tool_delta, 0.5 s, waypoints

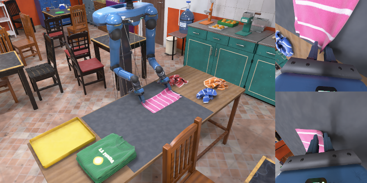R 10 1151 1541, 32 87 -38, -56 50 67, 20. L 275 1149 1739, 45 85 -26, -57 50 65, 24. Base. Camera 1981, -2 56 83, 100 3 0

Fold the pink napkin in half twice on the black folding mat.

R501522477500500500500 L495526474500500500500 B500500500
